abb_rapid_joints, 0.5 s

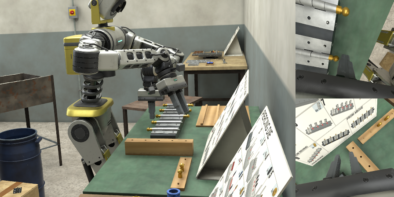R joints 73 80 -80 127 54 -82 -100, 415 -370 149, 41 -27 -87, -51 -86 3, 24. L joints 68 5 -97 112 -113 90 17, 249 -51 41, -1 0 -100, -100 3 1, 0. Torso joints 438. Base. Camera 541 -1776 511, -17 96 -22, 99 16 -5
T_ROB_R: MoveAbsJ [72.7,79.7,-80.0,127.0,54.2,-82.2,-99.6], vmax, fine, tool0;
T_ROB_R: g_MoveTo 23.9;
T_ROB_L: MoveAbsJ [67.9,4.9,-97.4,112.1,-113.4,89.9,17.1], vmax, fine, tool0;
T_ROB_L: g_MoveTo 0.0;
Set_torso [438.0];
Set_base [0.0,0.0,0.0];

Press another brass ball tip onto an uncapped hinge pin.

T_ROB_R: MoveAbsJ [63.5,92.1,-85.5,129.7,25.2,-65.9,-87.5], vmax, fine, tool0;
Set_base [0.1,0.0,0.0];
